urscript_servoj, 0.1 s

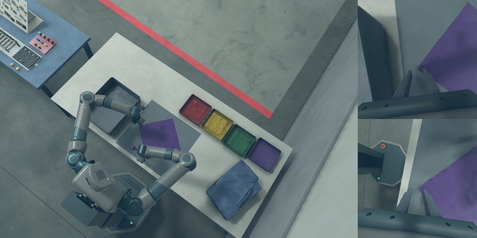R joints 93 18 -113 130 77 -72 19, 395 -37 849, 0 -1 -100, 100 8 0, 36. L joints 90 38 -106 106 85 -74 73, 581 186 849, 0 -1 -100, 8 -100 1, 37. Torso joints 700. Base. Camera 131 -421 2976, 30 16 -94, 59 -81 5
servoj([1.6173, 0.3067, -1.9673, 2.2633, 1.3487, -1.2574, 0.3303]) # right
rq_move(183) # right
servoj([1.5640, 0.6560, -1.8521, 1.8433, 1.4842, -1.2916, 1.2822]) # left
rq_move(181) # left
set_torso([0.700])
set_base([0.000, 0.000, 0.0000])

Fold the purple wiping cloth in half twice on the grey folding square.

servoj([1.5988, 0.3101, -1.9828, 2.2441, 1.3144, -1.2467, 0.3109]) # right
servoj([1.5411, 0.6392, -1.8533, 1.8420, 1.4599, -1.2702, 1.3131]) # left
rq_move(185) # left
set_base([0.000, 0.000, -0.0001])
